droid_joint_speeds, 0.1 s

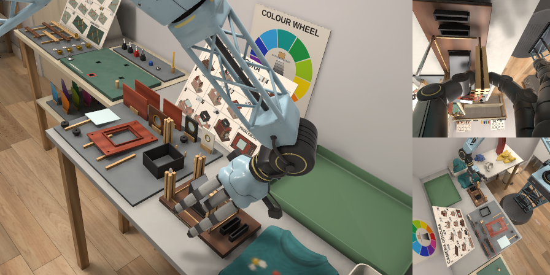R joints 45 48 -1 91 20 67 123, 558 -383 136, -6 50 -86, -100 0 7, 14, tips 0 -19 175, 30 96 176, 0 18 177, -30 95 176. Torso joints 530. Camera 55 -749 768, 62 52 -59, 69 -72 10

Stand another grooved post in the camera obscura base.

[-0.01, 0.20, 0.01, -0.07, 0.00, -0.07, -0.02, 1.00, 0.000, 0.000, 0.000, 0.000, 0.000, 0.000, 0.000, 0.000, 0.000, 0.000, 0.000, 0.000, -0.002]
